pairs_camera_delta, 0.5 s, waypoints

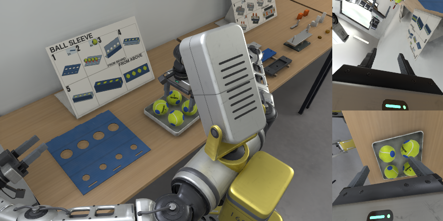R 47 -36 1141, -7 74 67, -74 -49 46, 110. L -388 101 903, 67 -64 38, -66 -27 70, 60. Base. Camera 899, 6 -71 -70

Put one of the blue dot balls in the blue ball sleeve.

R: position x=-3 y=+3 z=-3 rotation rx=+2.5 ry=+1.4 rz=+0.2 | L: position x=+0 y=+0 z=+0 | base forward=+0 left=+0 turn_left=+0.0
